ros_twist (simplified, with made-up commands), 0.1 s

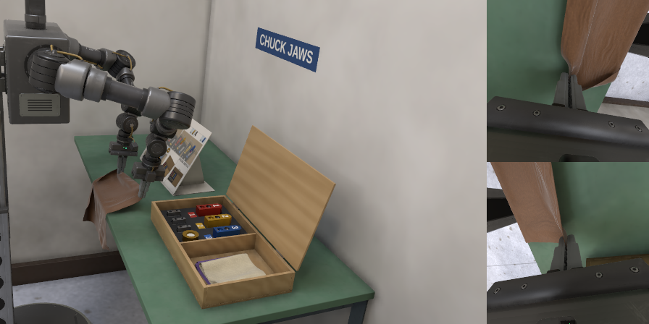R 394 -117 68, -17 11 -98, 98 0 -17, 2. L 375 169 43, -12 -9 -99, -99 0 12, 3. Base. Camera -55 -1774 880, 43 83 -35, 90 -42 12

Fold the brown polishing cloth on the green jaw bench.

right_twist: {linear: {x: -0.054, y: 0.003, z: 0.074}, angular: {x: 0.01, y: 0.16, z: 0.00}}
right_gripper: {position: 0.000}
left_twist: {linear: {x: -0.033, y: 0.003, z: 0.076}, angular: {x: -0.11, y: 0.23, z: 0.02}}
left_gripper: {position: 0.005}
cmd_vel: {linear: {x: 0.000, y: 0.000}, angular: {z: 0.00}}
